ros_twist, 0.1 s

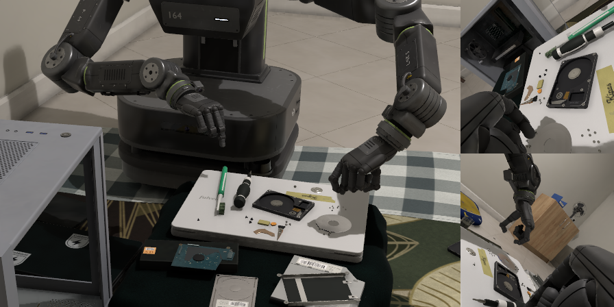R 461 149 302, 28 45 -85, 45 72 53, 0, tips 18 37 67, 14 41 105, 5 36 62, -8 34 56, -19 32 50. L 560 429 279, 3 -4 -100, -55 83 -5, 22, tips 14 -15 91, 13 -63 92, 5 -36 62, -8 -34 55, -18 -33 50. Camera 1714 485 891, -88 -22 -43, -25 97 2

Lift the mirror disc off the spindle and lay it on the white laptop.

right_twist: {linear: {x: 0.000, y: 0.001, z: 0.000}, angular: {x: 0.00, y: 0.00, z: 0.00}}
right_gripper: {position: 0.000}
right_thumb: {thumb_x: 0.000, thumb_y: 0.000, thumb_z: 0.000}
right_index: {index_x: 0.000, index_y: 0.000, index_z: 0.000}
right_middle: {middle_x: 0.000, middle_y: 0.000, middle_z: 0.000}
right_ring: {ring_x: 0.000, ring_y: 0.000, ring_z: 0.000}
right_little: {little_x: 0.000, little_y: 0.000, little_z: 0.000}
left_twist: {linear: {x: -0.082, y: 0.021, z: 0.067}, angular: {x: -0.41, y: -0.37, z: 0.50}}
left_gripper: {position: 0.023}
left_thumb: {thumb_x: 0.000, thumb_y: 0.000, thumb_z: 0.000}
left_index: {index_x: 0.000, index_y: 0.000, index_z: 0.000}
left_middle: {middle_x: 0.000, middle_y: 0.000, middle_z: 0.000}
left_ring: {ring_x: 0.000, ring_y: 0.000, ring_z: 0.000}
left_little: {little_x: 0.000, little_y: 0.000, little_z: 0.000}
